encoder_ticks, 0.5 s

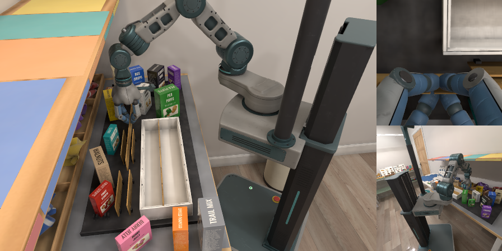R joints 17 -67 36 94 0 49 -34, 495 276 74, 1 0 -100, 11 99 0, 4, tips 0 -11 157, 11 0 157, 0 12 157, -12 0 157. Torso joints 591. Base. Camera -158 868 704, 42 -66 -62, -85 -53 -1
2246,1282,2458,3120,2052,2608,1660,4,0,-11,157,11,0,157,0,12,157,-12,0,157,591,0,0,2048

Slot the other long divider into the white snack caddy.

2235,1190,2312,3183,2114,2648,1635,0,0,2,149,-9,0,144,0,-7,146,8,0,145,591,0,0,2048
